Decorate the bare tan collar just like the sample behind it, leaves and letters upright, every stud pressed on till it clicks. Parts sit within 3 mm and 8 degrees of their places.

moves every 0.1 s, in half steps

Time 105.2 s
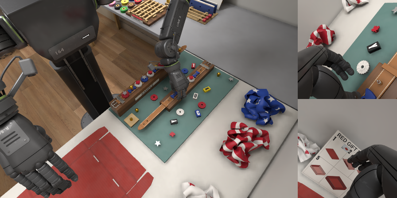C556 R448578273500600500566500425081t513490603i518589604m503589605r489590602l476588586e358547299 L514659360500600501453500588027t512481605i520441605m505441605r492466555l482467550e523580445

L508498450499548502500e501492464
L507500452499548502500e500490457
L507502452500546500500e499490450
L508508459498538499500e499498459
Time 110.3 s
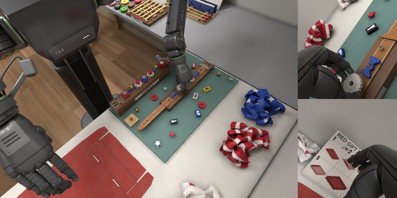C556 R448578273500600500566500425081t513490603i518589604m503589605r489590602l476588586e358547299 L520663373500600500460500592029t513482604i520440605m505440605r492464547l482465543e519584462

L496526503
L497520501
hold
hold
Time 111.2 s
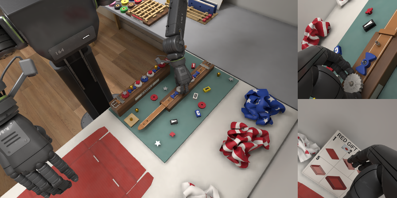C556 R448578273500600500566500425081t513490603i518589604m503589605r489590602l476588586e358547299 L520666373500600500460500592031t513483605i520440606m505439605r492464547l482465543e519586461

Lt500502500i500498500m500498500
Lt500502500i500497500m500497500
Lt500503500i500497500m500496500
Li500496500r500500501l500501502
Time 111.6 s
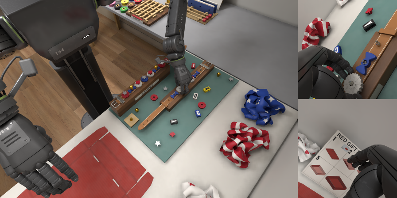C556 R448578273500600500566500425081t513490603i518589604m503589605r489590602l476588586e358547299 L520666373500600500460500592036t512485605i520436606m505436605r492464547l482465543e519586461

Li500498500r500501503
Lr500503504l501502505
L498496499r500501505l500501502
L497480496l501502503
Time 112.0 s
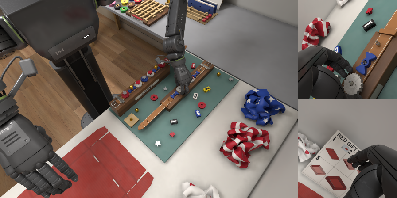C556 R448578273500600500566500425081t513490603i518589604m503589605r489590602l476588586e358547299 L520666373500600500460500592039t512487605i520434606m505435605r492467551l482466547e519586461

L494460486r500500502l501501502
L487448457r500500502l501501502
L476448426e518478432
L469462400500502500500r500500502l500500501
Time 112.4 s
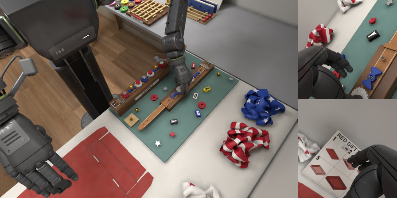C556 R448578273500600500566500425081t513490603i518589604m503589605r489590602l476588586e358547299 L518659367500600500460500592039t512487605i520434606m505435605r492466554l483468549e520584457

L465476386
L462488380500504500500
L461494377l500500501
L463498378
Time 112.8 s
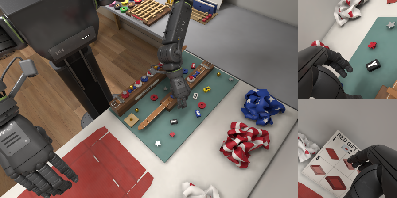C556 R448579272500600500566500425081t513490603i518589604m503589605r489590602l476588586e358547299 L513656347500600501462499592039t512487605i520434606m505435605r492466555l482468549e523583436

L463502378498502499500e482508373
L464508384e474512382
L468516395498502499500e469516393
L475526423e472518420
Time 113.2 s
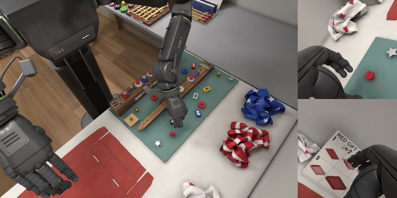C556 R448578272500600500566500425081t513490603i518589604m503589605r489590602l476588586e358546299 L508657327500600501463499593039t512487605i520434606m505435605r492466555l482468550e519584416

L484530453e478524448
L492524480e488520476
Le494514490
L500504500
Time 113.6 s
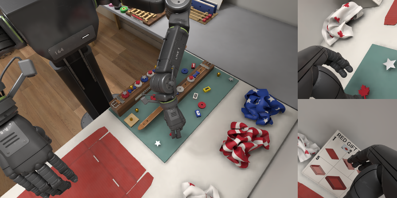C556 R448578272500600500566500425081t513490603i518589604m503589605r489590602l476588586e358546299 L506661320500600501463499593039t512487605i520434606m505435605r492466555l482468550e517587409

L499500502
hold
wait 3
L500498504
hold
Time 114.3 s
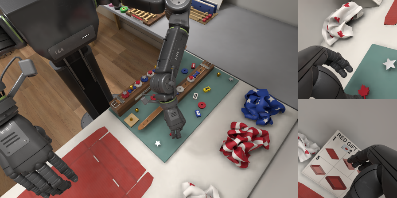C556 R448579273500600500566500425081t513490603i518589604m503589605r489590602l476588586e358546299 L506662321500600500463500593039t512487605i520434606m505435605r492466555l482468550e517588409

hold
hold
L501516503t500497500i500503500m500503500
L503532504t500495500m500502500
L501548503500502500500t500498500
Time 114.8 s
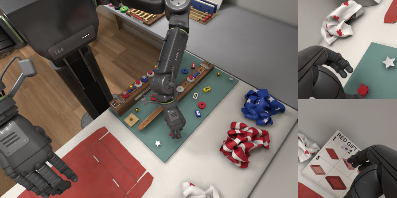C556 R448578273500600500566500425081t513490603i518589604m503589605r489590602l476588586e358546299 L506664321500600501463500593035t513485605i520436606m505436605r492466555l482468550e517589409

L501550503t500496500i500502500m500502500
L499544502t500501500i500501500m500501500
L499532502e493518492
L499518502t500501500e497506494
